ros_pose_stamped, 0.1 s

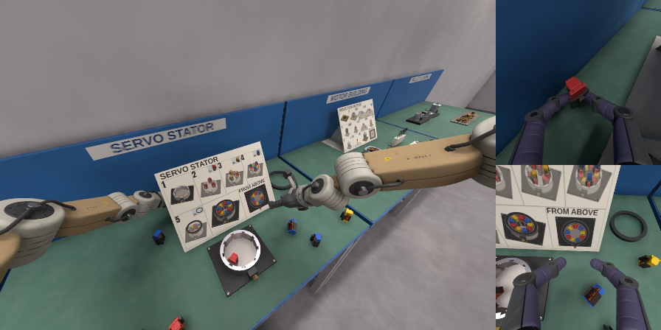R 506 -119 152, 57 33 -76, 50 -86 0, 37, tips 0 -27 146, 0 27 147. L 657 282 32, 74 -29 -60, -36 -93 0, 19, tips 0 17 146, 0 -18 147. Base. Head -1 37. Camera 107 -1 612, 80 -2 -60, -2 -100 0
right_pose: {position: {x: 0.5061, y: -0.1186, z: 0.1516}, orientation: {x: -0.904, y: -0.245, z: -0.338, w: 0.091}}
right_gripper: {position: 0.0372}
right_thumb: {thumb_x: 0.0000, thumb_y: -0.0272, thumb_z: 0.1459}
right_index: {index_x: 0.0000, index_y: 0.0267, index_z: 0.1467}
left_pose: {position: {x: 0.6574, y: 0.2816, z: 0.0317}, orientation: {x: 0.881, y: -0.163, z: 0.438, w: 0.081}}
left_gripper: {position: 0.0188}
left_thumb: {thumb_x: 0.0000, thumb_y: 0.0171, thumb_z: 0.1464}
left_index: {index_x: 0.0000, index_y: -0.0182, index_z: 0.1470}
base: {forward: 0.0000, left: 0.0000, turn_left: 0.000}
head: {pan: -0.023, tilt: 0.640}

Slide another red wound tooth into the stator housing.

right_pose: {position: {x: 0.5062, y: -0.1186, z: 0.1515}, orientation: {x: -0.904, y: -0.246, z: -0.338, w: 0.091}}
right_gripper: {position: 0.0378}
right_thumb: {thumb_x: 0.0000, thumb_y: -0.0273, thumb_z: 0.1459}
right_index: {index_x: 0.0000, index_y: 0.0268, index_z: 0.1468}
left_pose: {position: {x: 0.6574, y: 0.2815, z: 0.0318}, orientation: {x: 0.880, y: -0.162, z: 0.438, w: 0.082}}
left_gripper: {position: 0.0038}
left_thumb: {thumb_x: 0.0000, thumb_y: 0.0010, thumb_z: 0.1393}
left_index: {index_x: 0.0000, index_y: 0.0058, index_z: 0.1369}
